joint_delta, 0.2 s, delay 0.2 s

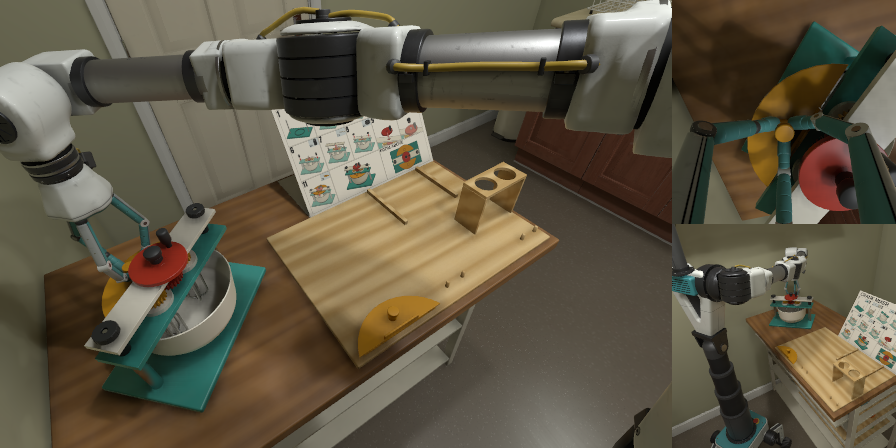R joints 81 5 -77 29 -105 88 8, 721 -37 157, 0 0 -100, -97 -26 0, 11, tips 0 -12 199, 10 6 199, -11 6 199. Torso joints 490. Base. Camera 216 132 616, 35 -62 -70, -89 -45 -5

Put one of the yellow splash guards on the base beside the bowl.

R500483499465500503489489t500510496i485493494m514493494 B500500500
